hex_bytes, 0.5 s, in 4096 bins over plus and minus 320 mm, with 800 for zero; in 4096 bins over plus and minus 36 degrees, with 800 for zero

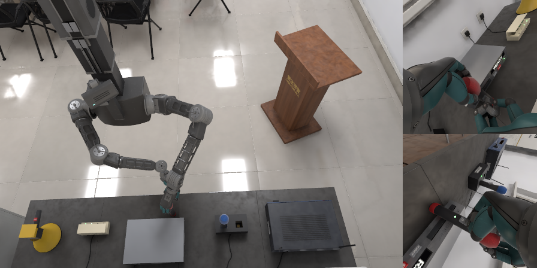R -270 1575 446, -24 41 -88, 97 17 -19, 0, tips 21 44 80, 18 45 124, 6 44 74, -10 40 66. L -274 1512 415, -2 100 1, 46 0 89, 44, tips 16 -20 124, 21 -78 125, 3 -78 125, -12 -71 122. Base. Camera 1716, -5 87 50, 100 6 0

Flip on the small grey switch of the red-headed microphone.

84F7DE751800800800FFF800800800800800800800800800800800800800800800800800800B3B800800800800800800800800800800800800800800800
